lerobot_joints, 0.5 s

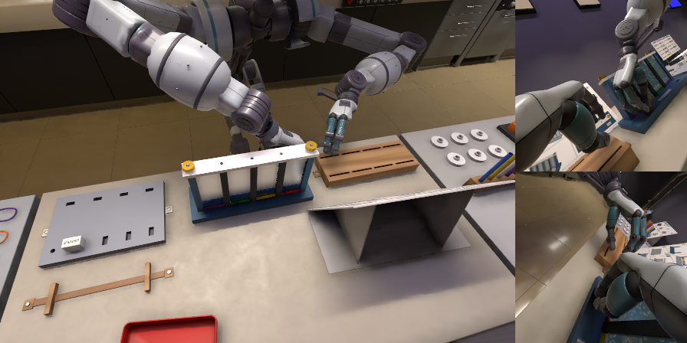R joints -10 135 37 114 130 -31 -46, 690 -154 34, 16 -8 -98, 18 98 -6, 3, tips 22 45 152, 29 65 153, 6 73 155. L joints 109 56 -80 131 12 -35 70, 699 -2 76, 51 -46 -73, -55 49 -68, 31, tips 21 -32 153, 30 -83 155, 6 -84 155. Torso joints 286. Camera 1136 -459 669, -57 27 -78, 40 91 2
{"right_j1.pos": -10.1, "right_j2.pos": 134.6, "right_j3.pos": 37.3, "right_j4.pos": 114.4, "right_j5.pos": 130.0, "right_j6.pos": -30.6, "right_j7.pos": -46.3, "right_grip.pos": 3, "right_thumb_x.pos": 22.1, "right_thumb_y.pos": 45.5, "right_thumb_z.pos": 152.4, "right_index_x.pos": 29.5, "right_index_y.pos": 65.4, "right_index_z.pos": 153.2, "right_middle_x.pos": 5.6, "right_middle_y.pos": 73.1, "right_middle_z.pos": 154.9, "left_j1.pos": 108.8, "left_j2.pos": 55.7, "left_j3.pos": -80.1, "left_j4.pos": 131.1, "left_j5.pos": 12.1, "left_j6.pos": -35.0, "left_j7.pos": 70.0, "left_grip.pos": 26, "left_thumb_x.pos": 21.2, "left_thumb_y.pos": -32.1, "left_thumb_z.pos": 153.1, "left_index_x.pos": 30.1, "left_index_y.pos": -83.3, "left_index_z.pos": 154.5, "left_middle_x.pos": 5.9, "left_middle_y.pos": -83.7, "left_middle_z.pos": 154.7, "t1.pos": 285.5}

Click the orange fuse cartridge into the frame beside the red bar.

{"right_j1.pos": -11.6, "right_j2.pos": 134.9, "right_j3.pos": 37.2, "right_j4.pos": 114.0, "right_j5.pos": 129.4, "right_j6.pos": -29.7, "right_j7.pos": -46.5, "right_grip.pos": 0, "right_thumb_x.pos": 24.1, "right_thumb_y.pos": 70.5, "right_thumb_z.pos": 142.4, "right_index_x.pos": 28.8, "right_index_y.pos": 52.1, "right_index_z.pos": 147.2, "right_middle_x.pos": 6.6, "right_middle_y.pos": 61.1, "right_middle_z.pos": 149.9, "left_j1.pos": 108.8, "left_j2.pos": 55.6, "left_j3.pos": -80.2, "left_j4.pos": 130.8, "left_j5.pos": 12.2, "left_j6.pos": -34.8, "left_j7.pos": 70.0, "left_grip.pos": 26, "left_thumb_x.pos": 21.4, "left_thumb_y.pos": -31.9, "left_thumb_z.pos": 153.2, "left_index_x.pos": 30.1, "left_index_y.pos": -83.3, "left_index_z.pos": 154.5, "left_middle_x.pos": 5.9, "left_middle_y.pos": -83.5, "left_middle_z.pos": 154.7, "t1.pos": 285.3}
